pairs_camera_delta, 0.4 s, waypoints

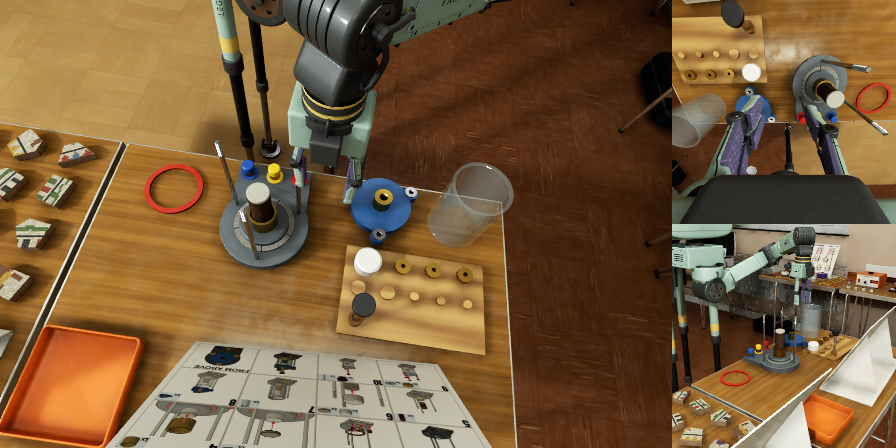R -14 -60 513, -8 43 90, -98 -18 0, 54. Base. Camera 1457, 8 -42 -90

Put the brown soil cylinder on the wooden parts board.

position x=-94 y=-34 z=+9 rotation rx=+0.1 ry=+1.0 rz=+2.1 grip=-2 | base forward=+0 left=+0 turn_left=+0.0
